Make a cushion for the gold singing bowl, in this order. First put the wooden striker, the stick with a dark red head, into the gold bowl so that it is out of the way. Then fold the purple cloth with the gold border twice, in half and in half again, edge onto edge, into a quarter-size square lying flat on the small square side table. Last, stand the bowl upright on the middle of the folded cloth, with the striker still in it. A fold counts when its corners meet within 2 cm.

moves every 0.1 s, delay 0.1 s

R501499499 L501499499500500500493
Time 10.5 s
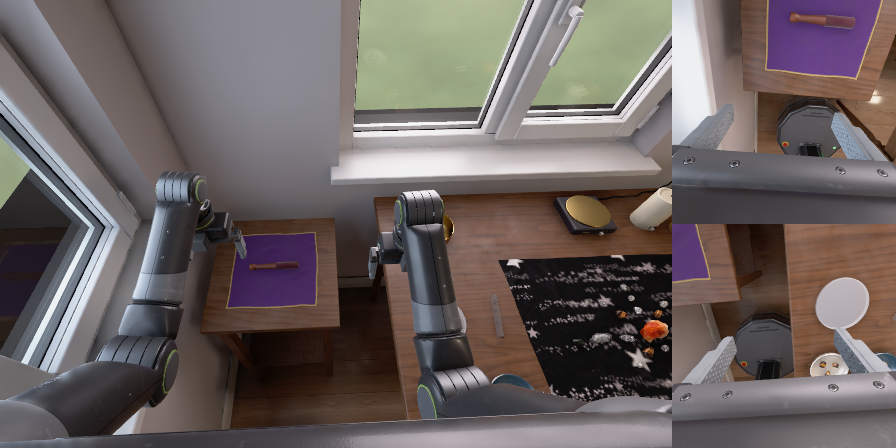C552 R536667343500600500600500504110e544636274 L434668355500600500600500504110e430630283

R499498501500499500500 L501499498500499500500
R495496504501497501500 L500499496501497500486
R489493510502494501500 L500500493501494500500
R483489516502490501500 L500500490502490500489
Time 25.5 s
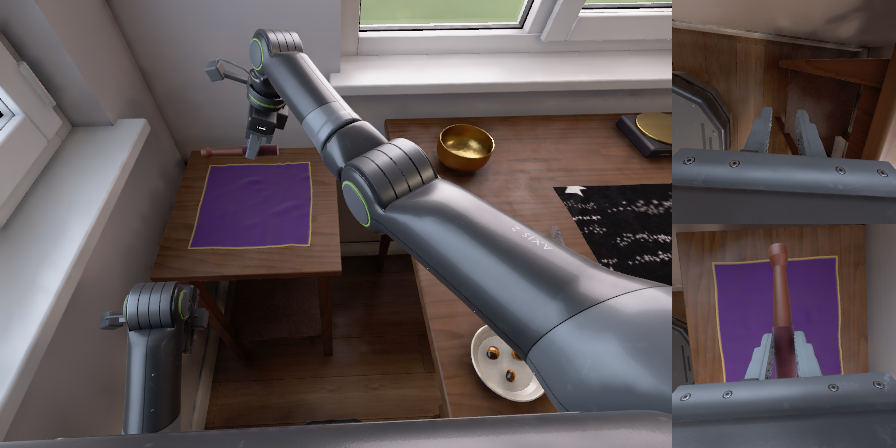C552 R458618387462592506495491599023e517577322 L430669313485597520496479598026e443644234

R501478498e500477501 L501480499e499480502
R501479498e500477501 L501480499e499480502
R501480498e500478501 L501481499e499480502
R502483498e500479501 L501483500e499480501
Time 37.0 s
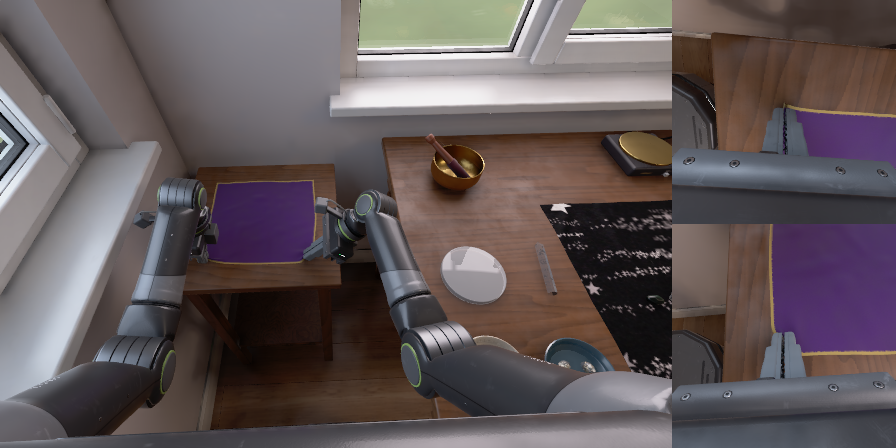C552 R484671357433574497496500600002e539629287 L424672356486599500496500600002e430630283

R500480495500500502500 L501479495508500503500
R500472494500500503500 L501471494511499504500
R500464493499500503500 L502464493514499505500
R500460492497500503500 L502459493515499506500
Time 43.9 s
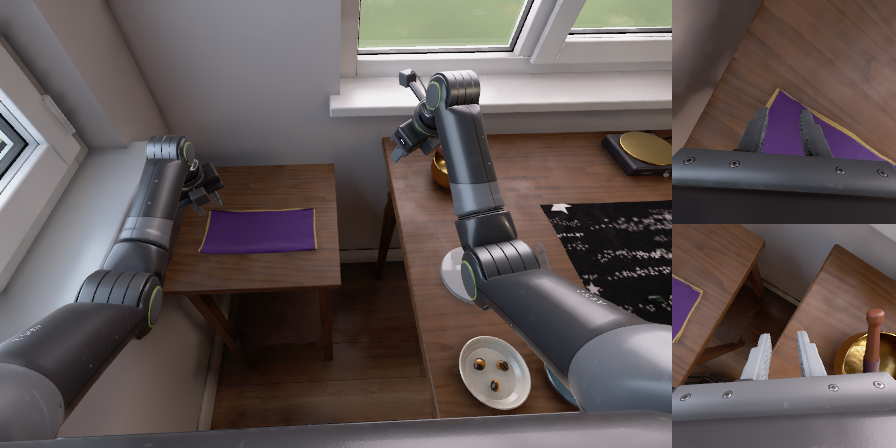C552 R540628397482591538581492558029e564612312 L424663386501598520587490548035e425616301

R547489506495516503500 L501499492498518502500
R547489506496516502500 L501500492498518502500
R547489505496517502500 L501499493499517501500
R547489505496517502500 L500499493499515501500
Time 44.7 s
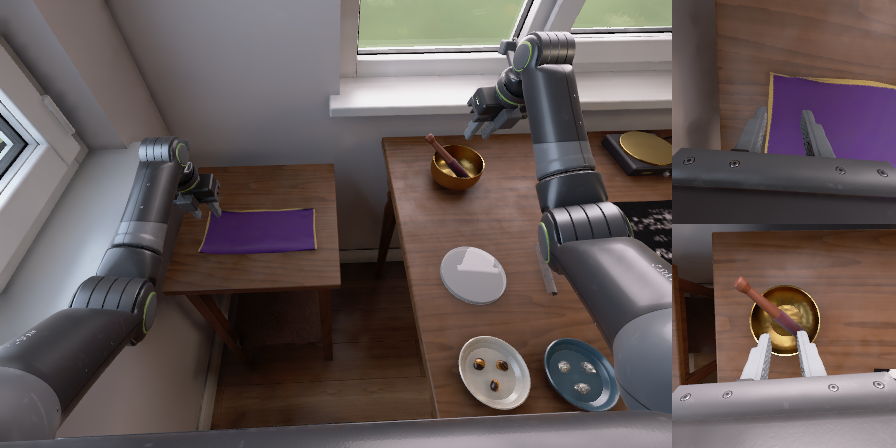C552 R580620403492595532599504512029e587597318 L424663381505599514600495504038e423617300

R508497500
hold
hold
hold
hold
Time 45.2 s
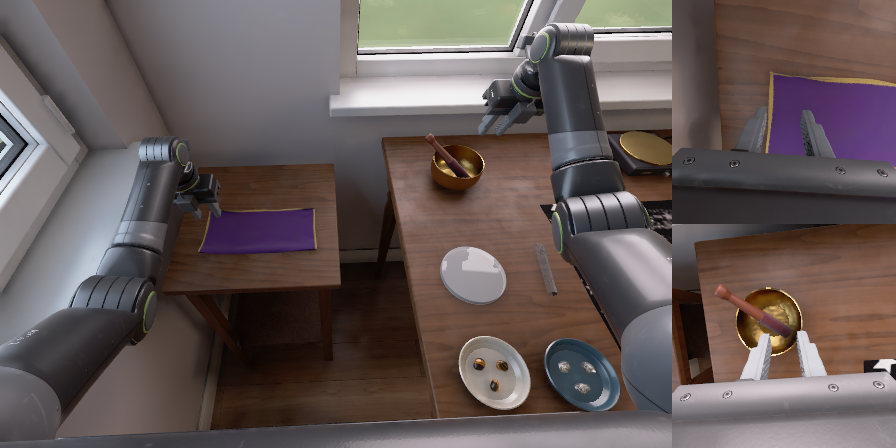C552 R585619404493595530600505506029e589594319 L424663381505599514600495504038e423617300

R499499498
L499498499
R499499498
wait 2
L500507498
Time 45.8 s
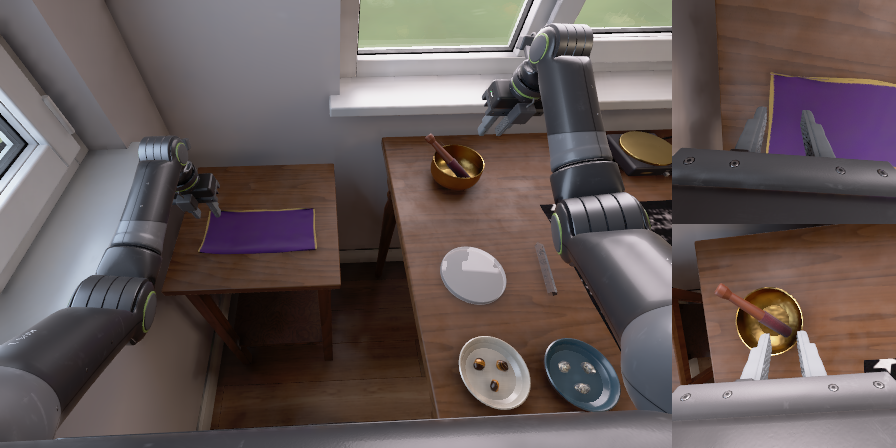C552 R585619403493595530600505506029e589594318 L424663381505599514600495504038e423616300

L499515497
L499520497
L499520498
L500515498
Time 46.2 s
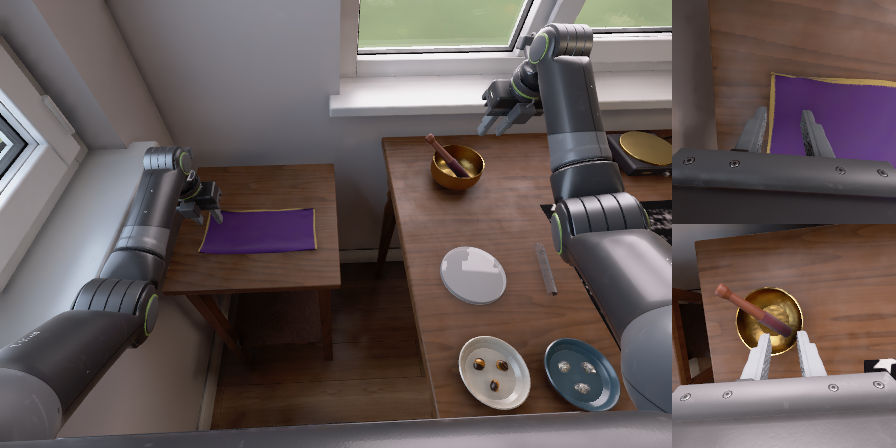C552 R585619403493595530600505506029e589594318 L424671381505599514600495504038e423618299

L500508498
hold
hold
hold
L500501498500500499462
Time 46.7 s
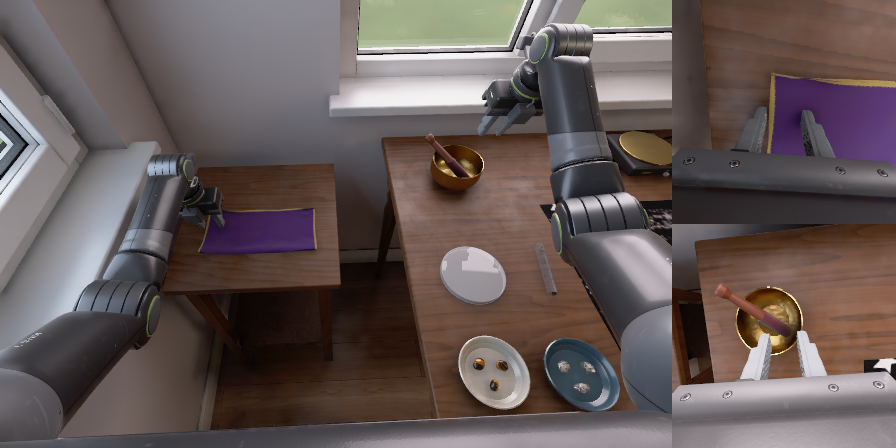C552 R585619403493595530600505506029e589594319 L424673381504599514600495504038e424618299

hold
hold
hold
hold
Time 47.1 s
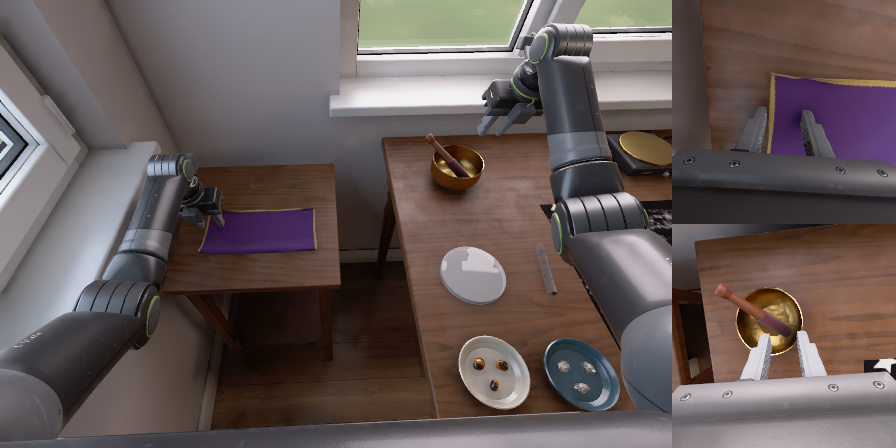C552 R585619404493595530600505506029e589594319 L423673381505599514600495504030e424618299

hold
hold
R499500499
R499499499
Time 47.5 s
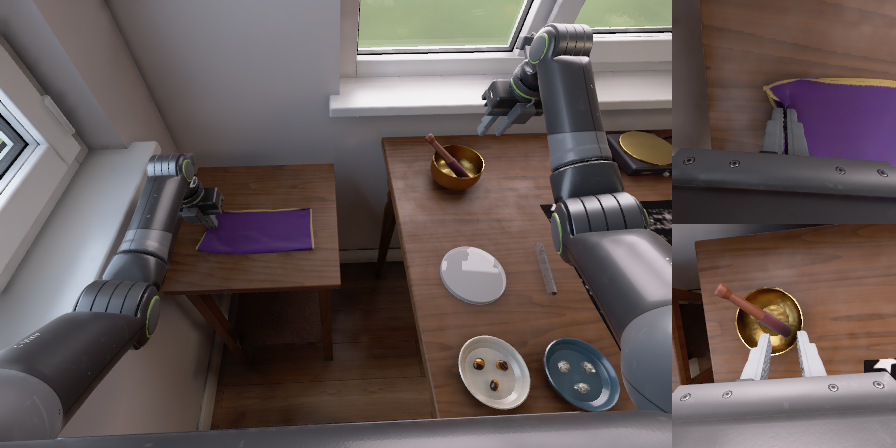C552 R585619404493595530600505506029e589594319 L424673381505599514600494504002e423618299

hold
hold
hold
hold
L500497499500500501500
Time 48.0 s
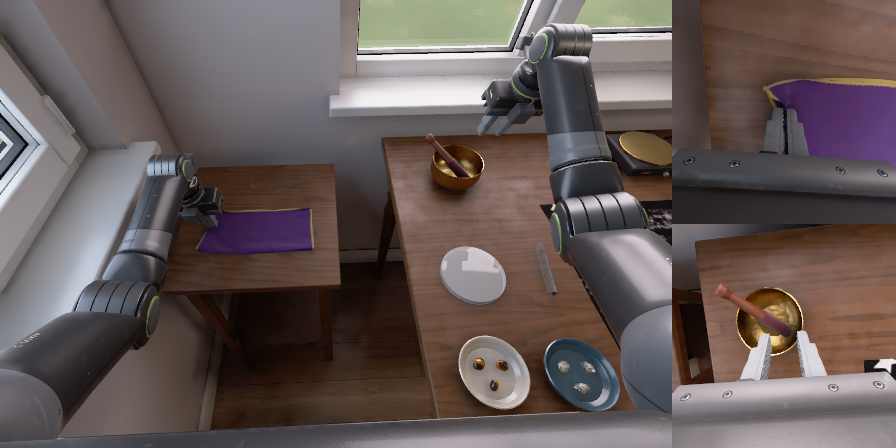C552 R585619404493595530600505506029e589594319 L424673381505599514600494504002e424618299

L501493499
L503485499501500502500
L505478499502500503500
L509473499502500503500
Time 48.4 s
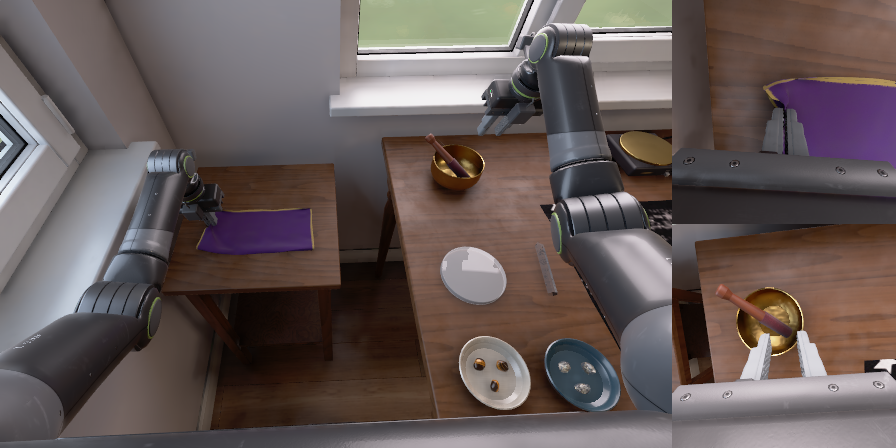C552 R585619403493595530600505506029e589594318 L425668380503599515600497504002e424618298

R500499498 L513470499502500503500
L518471500502500503500
L521475500502500503500
L520479500502500502500
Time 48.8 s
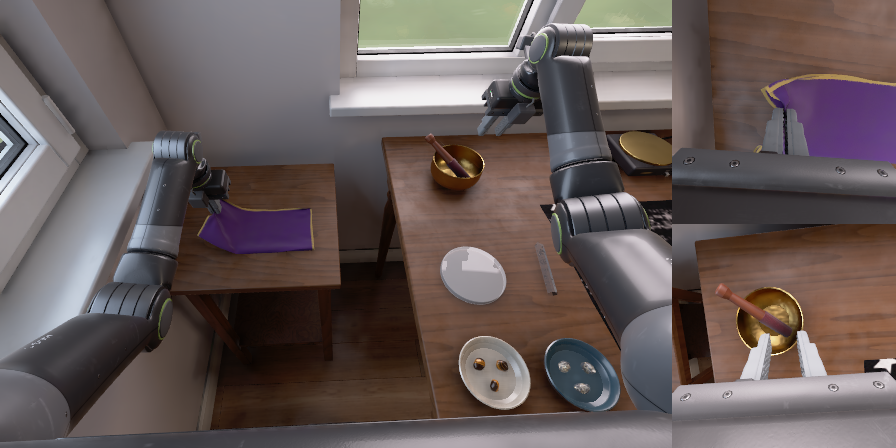C552 R585619403493595530600505506029e589594318 L433655381498598519600502504002e430619299

L518483500502500502500
L512488500
L507493499
L503497499
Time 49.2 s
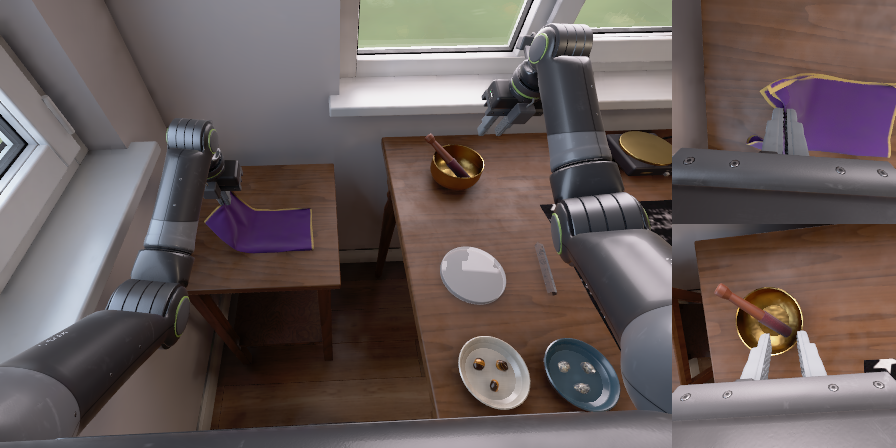C552 R585619403493595530600505506029e589594318 L438650381496598521600504504002e434619300

L501498499
L500499499
hold
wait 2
L502499499501498500500
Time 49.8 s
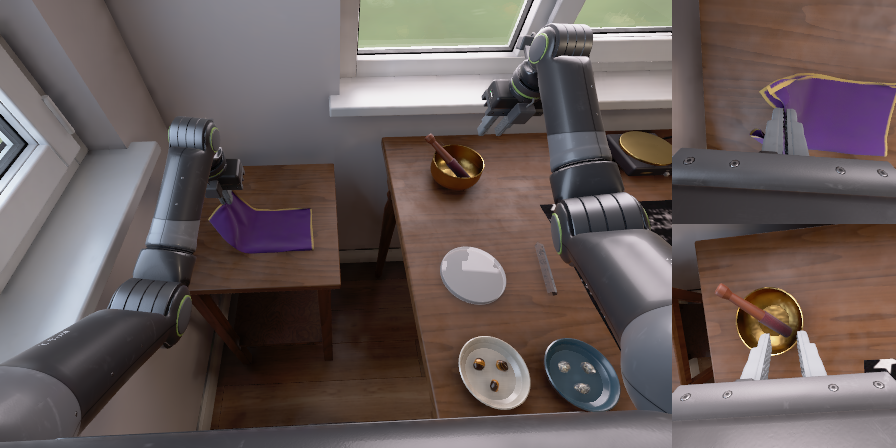C552 R585619403493595530600505506029e589594318 L439649381496598521600503504002e434619300

L506499499501496500500
L511500499501493501500
L515500499501489501500
L521500499502486501500
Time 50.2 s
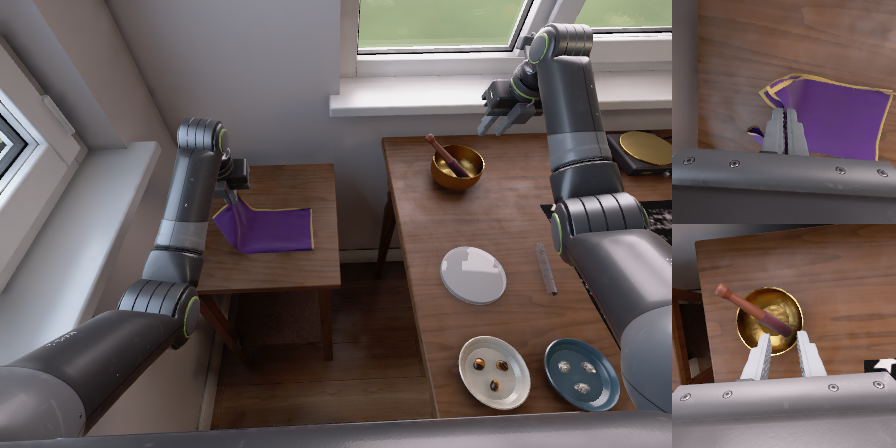C552 R585619403493595530600505506029e589594318 L442650381493597521599504512002e437619300

L524500500503484501500
L525500500503483501500
L525501499502483501500
L525505499502485502500
